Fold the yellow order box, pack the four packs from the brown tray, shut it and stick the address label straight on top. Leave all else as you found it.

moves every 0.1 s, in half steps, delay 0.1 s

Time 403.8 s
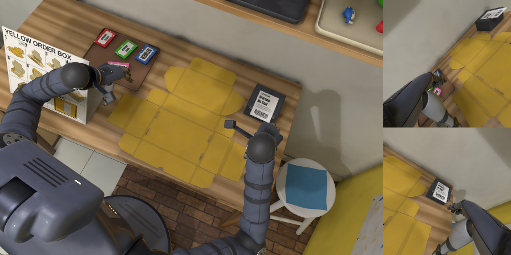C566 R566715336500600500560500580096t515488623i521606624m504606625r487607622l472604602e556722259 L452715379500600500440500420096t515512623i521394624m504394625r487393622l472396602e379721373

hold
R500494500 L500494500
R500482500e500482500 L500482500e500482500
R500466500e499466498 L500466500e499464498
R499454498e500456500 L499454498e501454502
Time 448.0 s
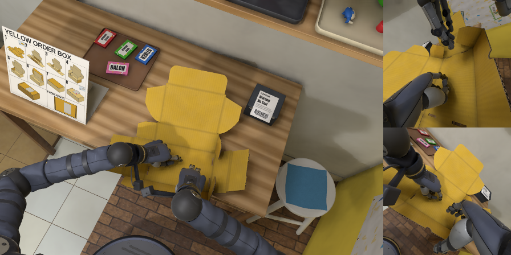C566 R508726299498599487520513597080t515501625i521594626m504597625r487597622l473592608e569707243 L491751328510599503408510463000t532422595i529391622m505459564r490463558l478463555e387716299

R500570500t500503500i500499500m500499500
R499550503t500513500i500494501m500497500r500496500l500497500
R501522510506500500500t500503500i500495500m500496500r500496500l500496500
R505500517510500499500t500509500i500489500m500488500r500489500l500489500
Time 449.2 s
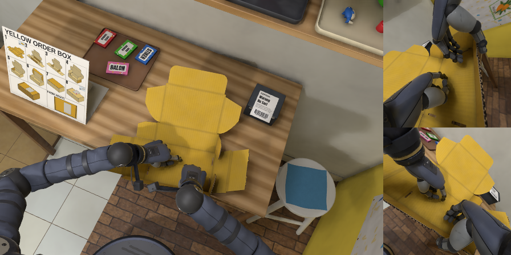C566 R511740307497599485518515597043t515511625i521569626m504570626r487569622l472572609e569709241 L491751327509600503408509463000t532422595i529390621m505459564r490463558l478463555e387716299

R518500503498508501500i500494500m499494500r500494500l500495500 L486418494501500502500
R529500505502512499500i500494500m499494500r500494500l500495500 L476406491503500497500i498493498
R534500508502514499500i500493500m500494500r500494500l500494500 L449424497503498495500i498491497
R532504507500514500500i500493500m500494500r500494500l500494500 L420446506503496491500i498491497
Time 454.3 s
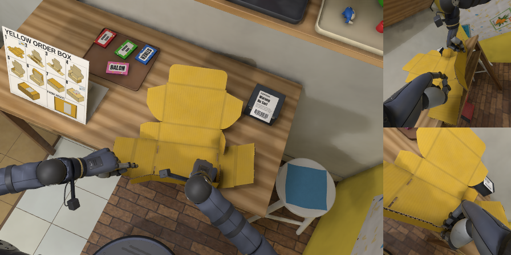C566 R519741312495599487533514593000t513529623i520539621m503544624r488548621l473549609e570709240 L454735316524597511412526460000t532422595i529390621m505459564r490463558l478463555e344689282

L546482458495508510500
L553492454493510511500
L549502457495510510500
L538532475
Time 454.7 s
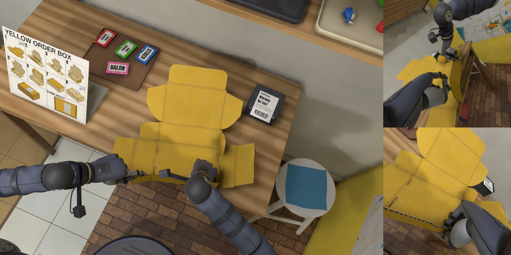C566 R519741312495599487533514593000t513529623i520539621m503544624r488548621l473549609e570709240 L462729307518598507408519465000t532422595i529390621m505459564r490463558l478463555e353699287

L528556495499504503500
L517554515
R497520503e501500497 L512538525
R497510503 L506522519
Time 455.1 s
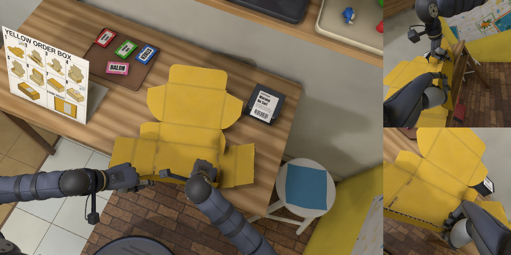C566 R519741312495599487533514593000t513529623i520539621m503544624r488548621l473549609e570709240 L469737304515599505407516468000t532422595i529390621m505459564r490463558l478463555e360708288

R496502501 L502508512
R499502498 L502500514
R505504494 L507498521
R508504493498502501500 L512498525
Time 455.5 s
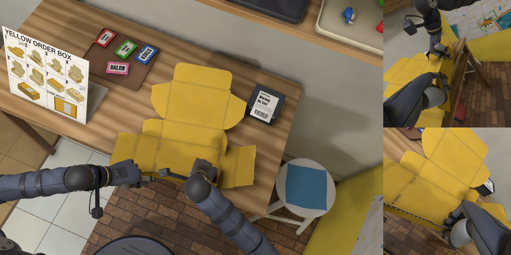C566 R519741312495599487533514593000t514530623i520541622m503545624r488548621l473549609e570709240 L470740308515599505407516468000t532422595i529390621m505459564r490463558l478463555e361708288

R509506495t505534485i498485491m502490494r500497498 L513500527
R509506495498500501500 L513500527
R508506493 L511500528
R506506494i498482489r500499500 L506500519
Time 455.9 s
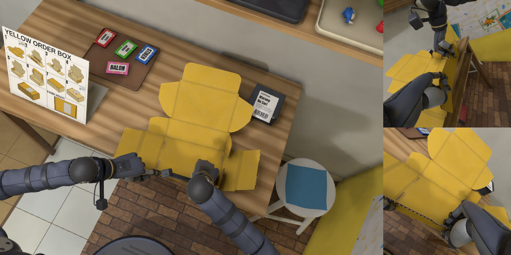C566 R520741311495599486534515593000t514531623i520542623m504545624r488547620l473548609e571708239 L472740313515599505407516468000t532422595i530391621m505459564r490463558l478463555e365709291

R503508497 L498500507500502500500
R501512504 L481500493500518500500i498499500
R502516508501500497500t503533486m501492495r500499500 L464502486501530497500i498499500
R502516506 L455512485502508493500i499500500
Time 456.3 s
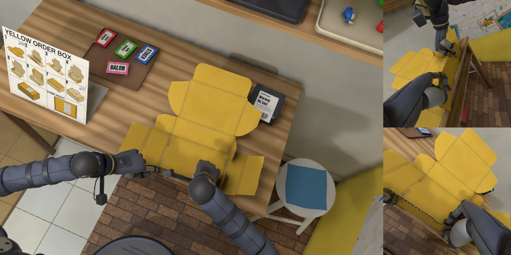C566 R521741311494599486534515593000t515531623i520542623m505544624r488546620l473548609e571708238 L471740315515599504405516474000t532422595i529390621m505459564r490463558l478463555e363706292

L452522488503480489500i500501500
R501516502t503534485m502494496r500499499 L456526495502468487500
L463526501501468489500i501500500
L478516505501480496500
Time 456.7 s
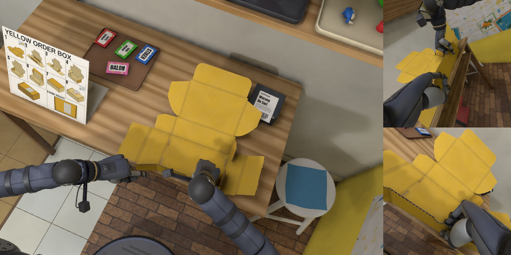C566 R521741312495599487534513593000t514530623i520542622m503543624r488545620l473548609e571708239 L461743312522597508408524467000t532422595i528391621m505459564r490463558l478463555e351700283

L493506504502492499500
L501502504
hold
hold
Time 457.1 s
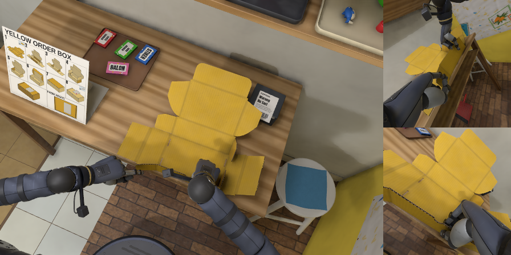C566 R521741312495599487534514593000t514530623i520542622m503543623r488544619l473548609e571708239 L458745313524597511413526459000t532422595i529390621m505459564r490463558l478463555e348700278

hold
L497504530498506501500
L493504559498512501500
L497504570498524501500
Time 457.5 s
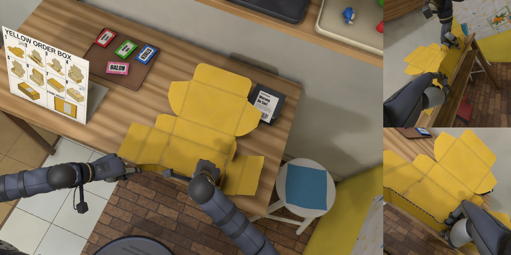C566 R521741312495599487534513593000t514530623i520542622m503543623r488544619l473548609e571708239 L458745316524597510411526462000t532422595i529390621m505459564r490463558l478463555e349699280

Rt505535484i498485491 L507504567498534501500
L519500572500538500500
L533498571500542500500i499500500
L545498563499542498500
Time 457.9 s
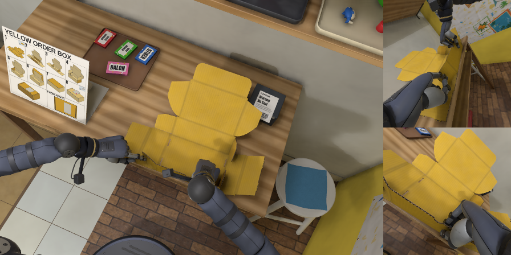C566 R521741312495599487534513593000t515531623i520542623m503543623r488544619l473548609e571708239 L460746331525597503404525486000t532422595i530391622m505459564r490463558l478463555e353693293

L556500550499542498500
L562500537500542500500i499498499
L566500523500544500500i499497499
L569502506500546500500
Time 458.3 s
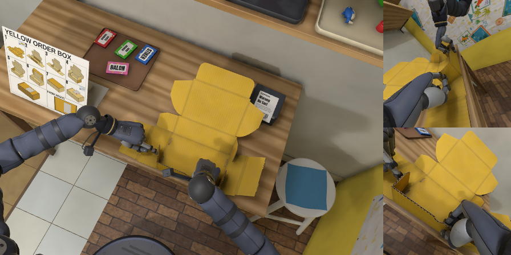C566 R521741312495599488534513593000t515531623i520542623m503543623r488544619l473548609e571708239 L473745340525597494405526518000t532422595i529392622m505459564r490463558l478463555e371700304

L568502491500548500500
L561502474500548500500i500497499
L553502462500548500500
L533502471500532500500i501497499
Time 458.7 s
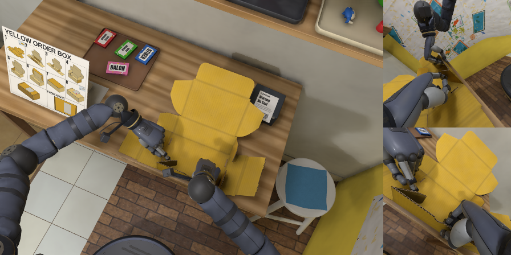C566 R521741312495599488534513593000t515531623i520542623m503543623r488544619l473548609e571708239 L486746336522596485418526551000t532422595i528390621m505459564r490463558l478463555e393703313

L512502492
L491500526500492500500
L480496555501480502500i502499499
L469494554501466504500i502500500
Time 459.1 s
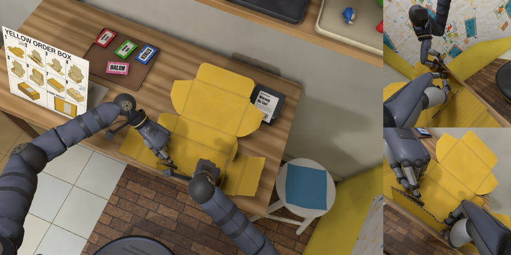C566 R521741312495599488534513593000t515531623i520542623m503543623r488544619l473548609e571708239 L488745337521597484421526555000t532422595i528388621m505459564r490463558l478463555e399703314

Rt504534485m502493496 L462496533501454504500i501501500e429492487
L458496520501450504500i500501501
L459494515501450504500
L459496517501450504500
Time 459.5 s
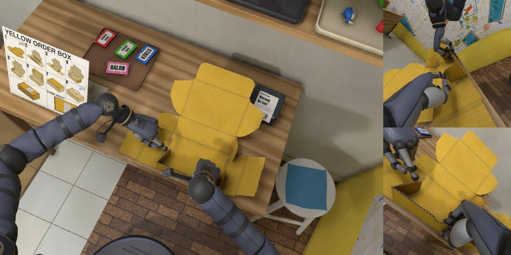C566 R521741312495599488534513593000t515531623i520542623m504543624r488544619l473548609e571708239 L479744345522597493406523526000t532422595i529389621m505459564r490463558l478463555e386701312

L454500521501450502500i500501500
L445504532502450499500
L439510545501452497500
L452522559494456489500
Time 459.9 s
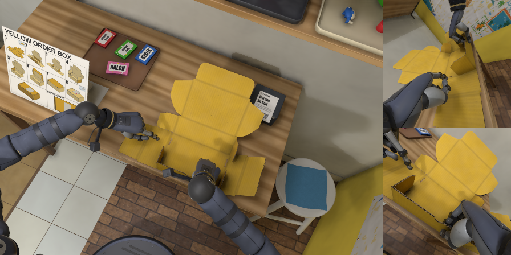C566 R521741312495599488534513593000t515531623i520542623m504543624r488544619l473548609e571708239 L468744351522598502403522488000t532422595i529390621m505459564r490463558l478463555e371698306

L474534571488460483500
L505546576482468476500
L532552576481478473500
L545546557488488481500
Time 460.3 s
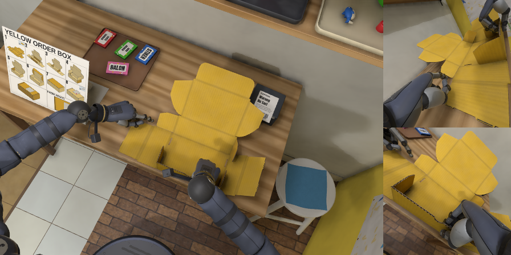C566 R521741312495599488534513593000t515531623i520542623m504543624r488544619l473548609e571708239 L465751366536593500414533460000t532422595i529390621m505459564r490463558l478463555e370702303

L550530532495494491500
L535514516
L514506506500500500500
hold
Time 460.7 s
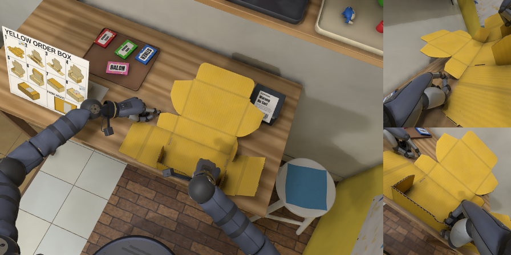C566 R521741312495599488534513593000t515531623i520542623m504543624r488544619l473548609e571708239 L474756372542591497419537455000t532422595i529390621m505459564r490463558l478463555e383709305

hold
Li499501500
hold
L502504499
Li499501501
hold
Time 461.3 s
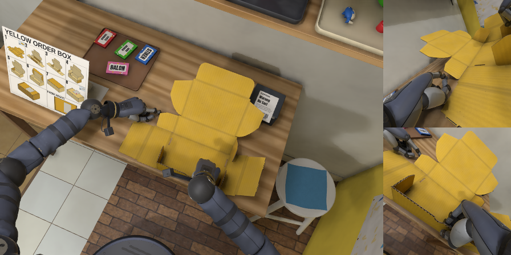C566 R521741312495599488534513593000t515531623i520542623m504543624r488544619l473548609e571708239 L474756372542591497419537455000t532422595i529390621m505459564r490463558l478463555e384709305

hold
L512496498501504504500i500502501
L519486494502508506500e503484516
L508470485505510509500
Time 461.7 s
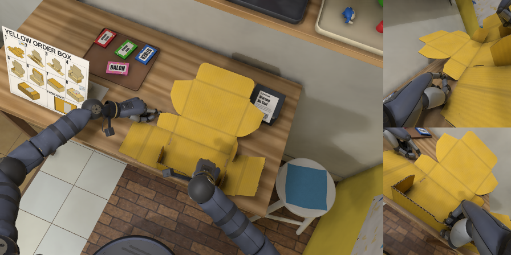C566 R521741312495599488534513593000t515531623i520542623m504543624r488544619l473548609e571708239 L475755371541591497417536457000t532422595i528391622m505459564r490463558l478463555e384709305

L490458474509510514500i501500500
L490454461514512517500i501499499
L503456455516512516500i501498499
L518464450513512515500i501498499
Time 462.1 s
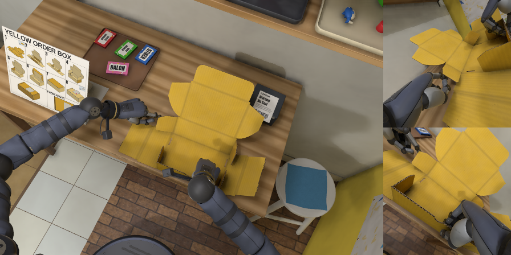C566 R521741312495599488534513593000t515531623i520542623m504543624r488544619l473548609e571708239 L474747364531595502411530467000t532422595i528392622m505459564r490463558l478463555e377702307

L529470453508510512500i501498499
L542478460504508507500
L553488469501506504500
L562502483499506503500
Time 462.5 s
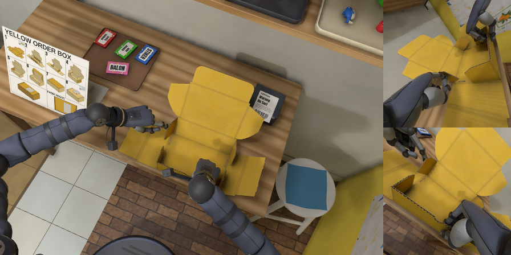C566 R521741312495599488534513593000t515531623i520542623m504543624r488544619l473548609e571708239 L481740354524597506407525475000t532422595i528391621m505459564r490463558l478463555e376698309

L563516495
L558530505500502500500
L547538508500502500500i501498499
L528526508500502500500
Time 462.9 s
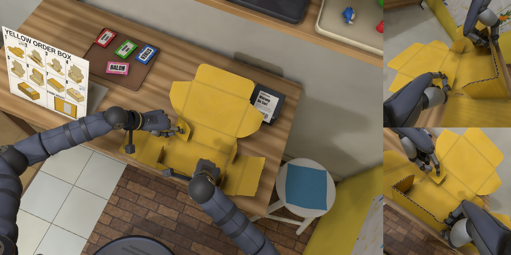C566 R521741312495599488534513593000t515531623i520542623m504543624r488544619l473548609e571708239 L493745353523597505406524477000t532422595i529390621m505459564r490463558l478463555e387702312

L504506501i501499500
L466480479501504496500
L434458462499510492500e417474482
Rt503533485i498483490 L426448465497522484500i499501501
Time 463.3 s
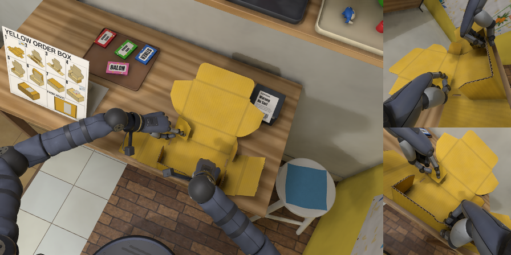C566 R521741312495599488534513593000t515531623i520542623m504543624r488544619l473548609e571708239 L491743350526597505406526480000t532422595i530389621m505459564r490463558l478463555e386702311

L440448477490530476500
L479464500474532472500i499501500
L519480519461530475500
L543492528455528477500
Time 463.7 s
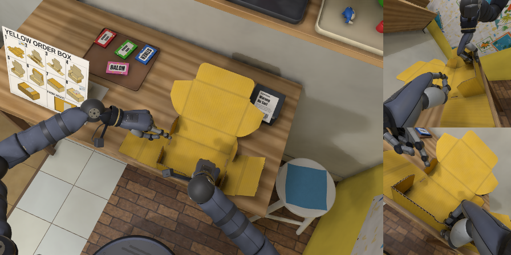C566 R521741312495599488534513593000t515531623i520542623m504543624r488544619l473548609e571708239 L482733346541590486409541495000t532422595i529390621m505459564r490463558l478463555e375699308

L547498529456526480500
L531500518473516488500
L511502507491504497500
hold
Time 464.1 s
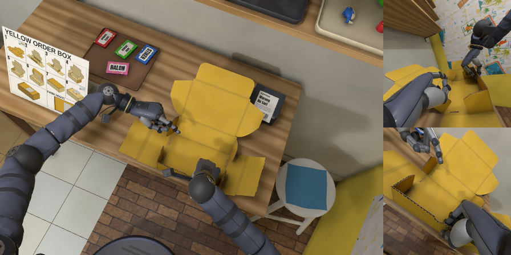C566 R521741312495599488534513593000t515531623i520542623m504543623r488544619l473548609e571708239 L490732349547577458414551497000t532422595i529390621m505459564r490463558l478463555e395704313

hold
hold
hold
Lt502500500i500498499m500501501
Lt511496499i500490495m500503515r500502504l500500501
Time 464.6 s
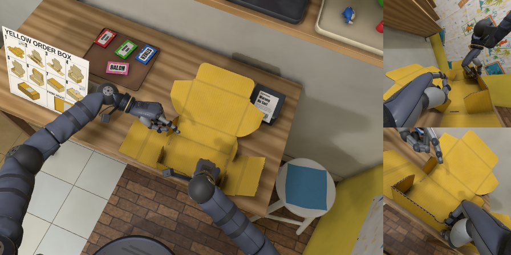C566 R521741312495599488534513593000t515531623i520542623m504543623r488544619l473548609e571708239 L490732349547577458414551496000t532422595i529390621m505459564r490463558l478463555e396704313

Lt518488494i499480488m500480552r499497534l500501517
Lt520481487i498477485m499424558r495458561l493481544
Lt514479480i498479483m499389522r493400539l482436542
Lt508485482i499487488m499412490r493397504l482415511
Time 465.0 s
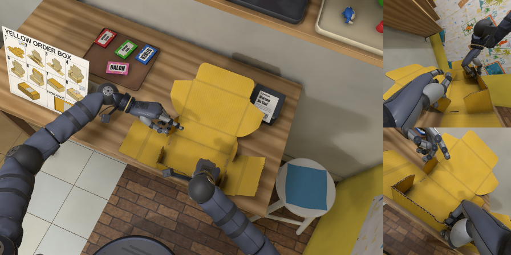C566 R521741312495599488534513593000t515531623i520542623m504543623r488544619l473548609e571708239 L490732349547577458414550496001t554408588i528367608m505416627r488445611l476457588e396704313

Lt499491490i499493492r496432476l488439490
Li500496496m500490491r499478482
Lt497500501i500498498m500493493l501494494
Lt499500501r500499499l501496497
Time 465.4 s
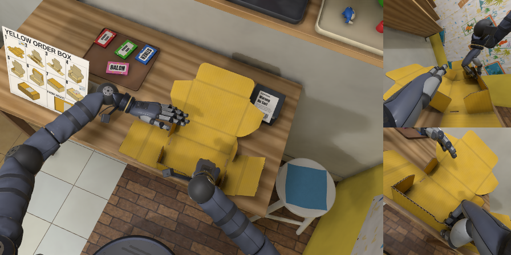C566 R521741312495599488534513593000t515531623i520542623m504543623r488544619l473548609e571708239 L490732350547577458414551496027t556396574i527357597m504351607r482355598l460383590e396704313

hold
Ll500498499
Ll500498498
L503506501t501500500
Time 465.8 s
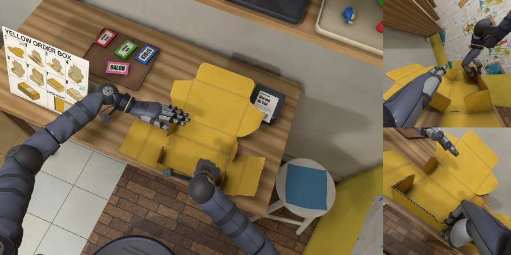C566 R521741312495599488534513593000t515531623i520542623m504543623r488544619l473548609e571708239 L490732350547577458414551496029t556396574i527356597m504347602r482355597l461378587e396704313

L509520495
L513536489
L510544493t499500500
L506540498
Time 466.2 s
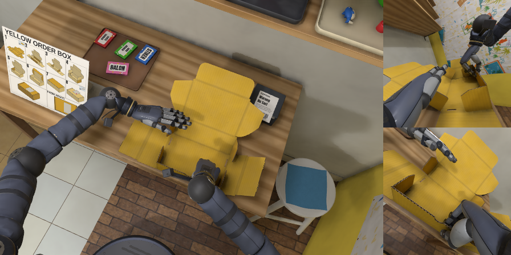C566 R521741312495599488534513593000t515531623i520542623m504543623r488544619l473548609e571708239 L491737348547577458414550496030t558397574i527356597m504347602r482355597l461377585e397706312

L504530501502500499500t498499500
L504522499
L501514491t498499500
L501508483504500501500
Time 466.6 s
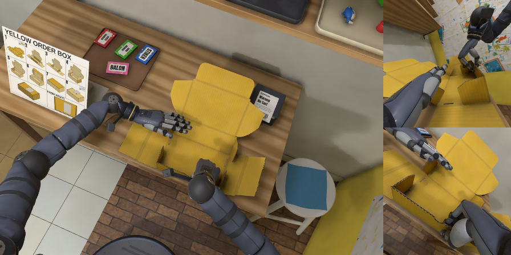C566 R521741312495599488534513593000t515531623i520542623m504543623r488544619l473548609e571708239 L492743347547578458414551497029t556396574i527356597m504347602r482355597l461377585e399708311

L502508480508500499500t501501500
L502510480510500499500t501500500
L500512481514500498500r500499499
L500514481514500498500r500501500l499501501
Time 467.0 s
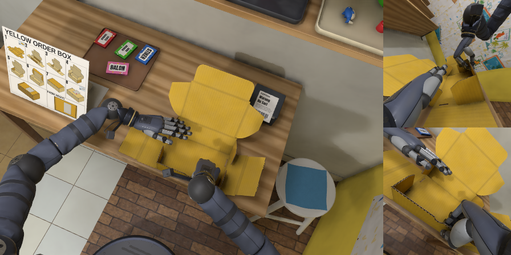C566 R521741312495599488534513593000t515531623i520542623m504543623r488544619l473548609e571708239 L492745343548580464414552500029t556396574i527356597m504347602r482355597l460376584e395710308

L500514481512500498500t499500500r500500499
L498514480512500498500r500501500l499502502
L498512480510500497500e480502490
L498512482506502498500l500502502e482502491
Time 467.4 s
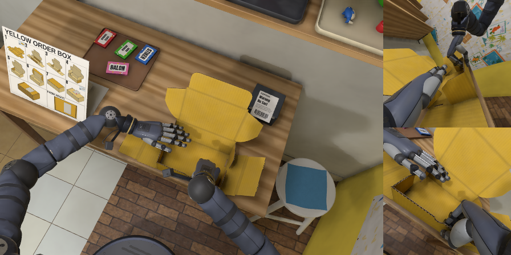C566 R521741312495599488534513593000t515531623i520542623m504543623r488544619l473548609e571708239 L492747339550582473416553506029t555396574i527356597m504347602r482355597l459377584e391712305

L498514482506502500500l501502502
L498516482506500500500
L499516484506500498500l501502503
L500516487504500499500
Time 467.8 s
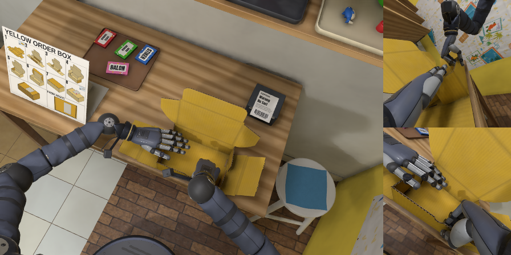C566 R521741312495599488534513593000t515531623i520542623m504543623r488544619l473548609e571709239 L491749334551583478416554509029t555396574i527356597m504347602r482355597l460378585e387713302

L506518494503500501500t499500500
L511520501t499500501l500500501
hold
Ll500500501
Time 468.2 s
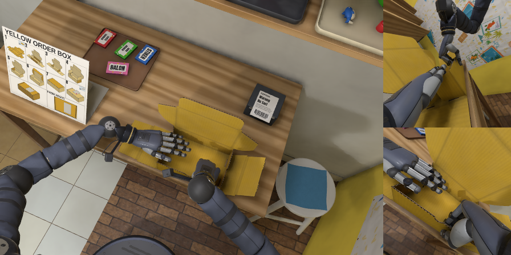C566 R521741312495599488534513593000t515531623i520543623m504543624r488544619l473548609e571708239 L493750334552583480417555510028t554395573i527356597m504347602r482355597l461376585e387714301

Lt500501502l499502502
Lt501501502
Rt502524492i498487493m501495497 Lt502502502l498502502
R500512500t500507498i500496498m500499499 L503522501t502502502l498501501
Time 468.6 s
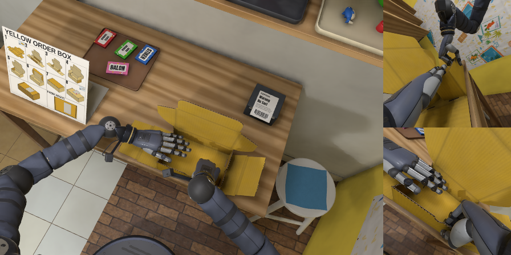C566 R521741312495599488534513593000t515531623i520543623m504543624r488544619l473548609e571708239 L493750333552583480417555511029t555395574i527356597m504347602r482355597l461377585e387715301

R500508500t500499500i500501500m500501500r500501500l500501500 L503526501t501502502
R502506499t500498500i500502500m500502500r500503500l500503500 Ll498501500
R499502498t500501500i499500500m501500500r500501500l500501500 L500524500497500503500t501502503
R500498500t500500499i499500500m500501500r500501500l500501500 Lt500502503l497502501
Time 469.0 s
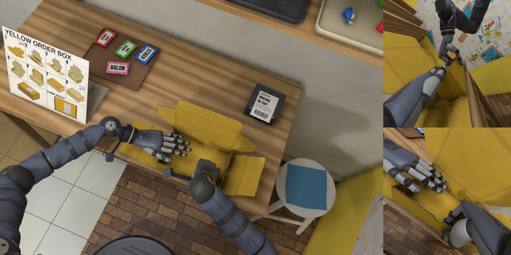C566 R522742312495599487534514593001t515529623i521545623m503545624r488546619l473550609e571708239 L493750334552583480417555511029t555396573i527356597m504347602r482355597l461376584e388715301

R500486500502498499500t500495500i500508500m499509500r499509501l499508500 Lt500502504l497502501
R504452499512490498500t500487501i500525500m498526501r499523502l499523501 Ll497502500
R508422498520478496500t500496501i501523501m500516500r500509501l499509500 Ll497503501
R516428499520464498500t500492501i500517501m501515501r500513501l500512500 Lt500502503l497501499
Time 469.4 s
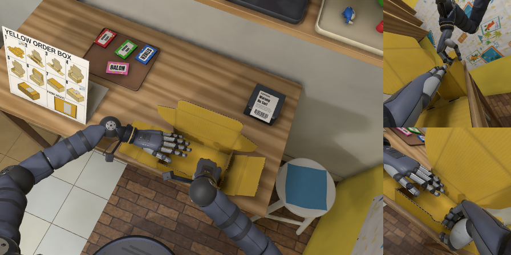C566 R522734311497600493529507595024t515522624i520560624m502562625r487560621l472564610e573707238 L493750333553583480417555511030t556396574i527356597m504347602r482355597l460377585e388715301

R524448503516454499500r500509501l501508499e550458459 L498526501l498500498
R527466504513450500500t500488501i500509501m501512501r500517501l500513500e550456453 Ll498499497
R527476504509448503500t500495500i500504500m501505500r500508500l500508500 Ll498499496
R527482506509446503500t500495500i500506500m500507500r500508500l500508500 Ll498499497
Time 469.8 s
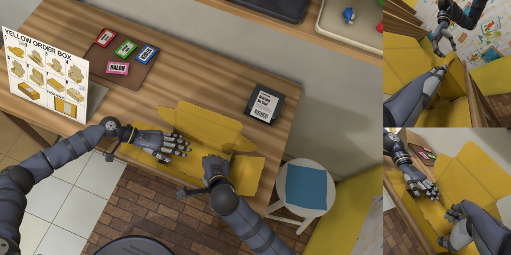C566 R527723311499600505494495600046t515513625i521575625m504574626r487574622l472575609e583698231 L493750333553583480417555511029t555396574i527356597m504347602r482355597l460376584e388715301

R532484507509448503500i500504500 Ll498499496
R537484503510448505500t500501500m500504500r500504500l500504500 Ll498499496
R548482499513450507500i500503500m500503500r500503500l500503500 Ll498498495
R567482492520458510500 Ll498499496
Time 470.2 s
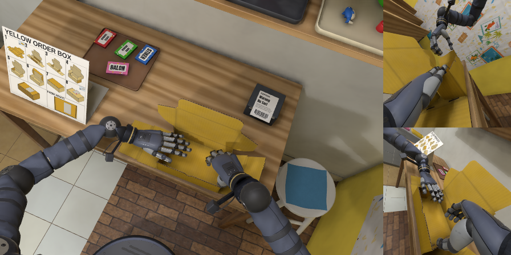C566 R534718311493599511455487589052t515512624i521579625m504579625r487579622l472581609e590691221 L493750333552583479417555511029t555396574i527356597m504347602r482355597l459375582e388715301

R583482482526468517500t501500500i500502500m500502500r500502500l500502500 Ll499498495
R595480474528482523500t500499500 Ll499498495
R600480471529492524500t500498500i500502500m500502500r500502500l500502500 Lt500502503l499498494
R599484469531494524500 Ll499498495
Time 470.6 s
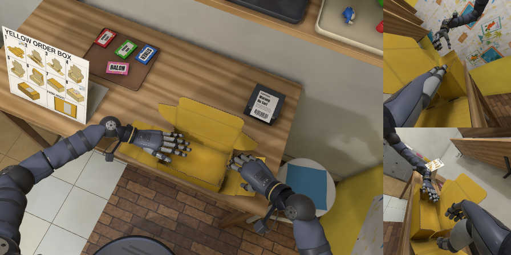C566 R551713307477593528442464573053t515513624i521581625m504581625r487582622l472584609e594685203 L493750333552583479417555510029t556396574i527356597m504347602r482355597l459373579e388715301

R597498467531494524500t500498500i500502500m500502500r500502500l500502500 Ll499499496
R587530468529498526500 Lt499501503l499499496
R573560471529502526500t500498500i500502500m500502500r500502500l500502500e466570465 Ll500499497
R558584471528506523500t500498500m500502500e445608478 Lt499502503l500499497
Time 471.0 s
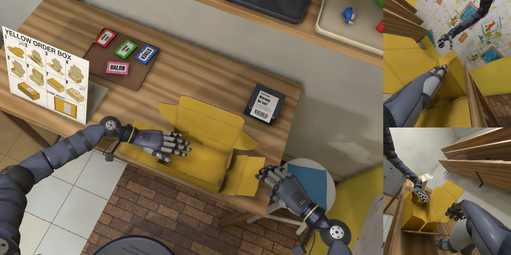C566 R571714300460578548450438560057t515511624i521583625m504583625r487584622l472586609e592686189 L493750333552583479417555510029t556396574i527356597m504347602r482355597l458372578e388715301

R542598474523508520500t500498500i500502500r500502500e427626494 Ll500500497
R513602489517506515500e423614514
R487592506510502512500e439582526 Lt498502504l500500497
R464562520504500505500 Lt500502504l501502502
